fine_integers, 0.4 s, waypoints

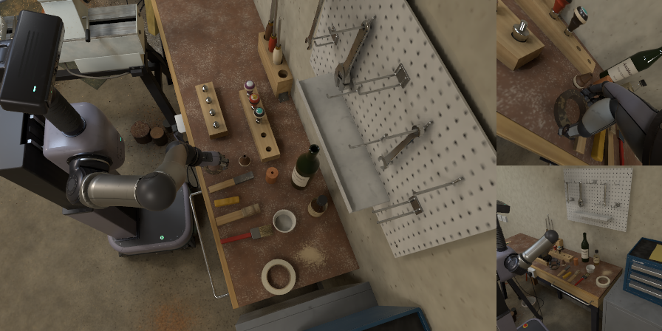R 405 -38 56, 0 0 -100, 100 3 0, 64, tips 13 3 105, 18 80 105, 3 80 105, -10 76 102. Camera 472 -510 1255, 4 35 -94, 99 -13 0
40539,-3817,5578,21836,22526,12,6386,1256,335,10486,1777,7993,10541,335,7969,10510,-1046,7637,10224

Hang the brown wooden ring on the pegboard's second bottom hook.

42729,-3852,16467,22343,20819,3093,4837,1374,2186,10380,1699,6349,10541,337,7281,10507,-1044,7353,10224
